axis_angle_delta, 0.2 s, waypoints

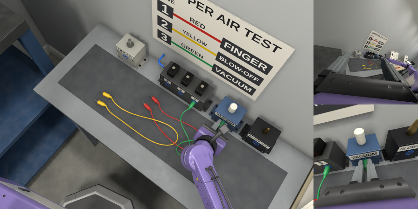R 581 -360 53, 81 -18 -56, -21 -98 0, 13. L 323 458 366, 72 -69 -7, -64 -71 30, 94. Camera 206 -293 1010, 34 16 -93, 42 -91 0

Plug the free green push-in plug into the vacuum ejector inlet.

right position: -0.2 0.1 0.0; rotation: 0.52 0.55 0.66 0.6; gripper: 3.0
left position: 0.0 0.0 0.0
